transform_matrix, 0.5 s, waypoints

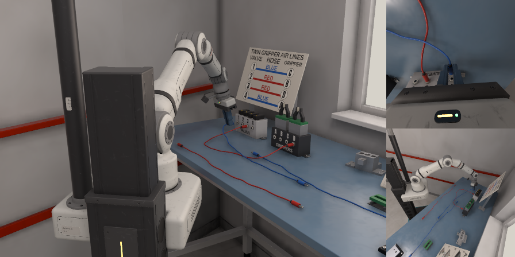R 774 -145 52, 16 -20 -97, 77 63 0, 11. Base. Camera -984 -328 539, 94 19 -28, 19 -98 -2
matrix: -0.612 0.774 0.160 0.774 0.748 0.633 -0.199 -0.145 -0.256 -0.002 -0.967 0.052; gripper: 0.011
base: 0.000 0.000 0.000

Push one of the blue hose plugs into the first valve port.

matrix: -0.612 0.774 0.161 0.779 0.748 0.633 -0.200 -0.151 -0.256 -0.002 -0.967 0.052; gripper: 0.000
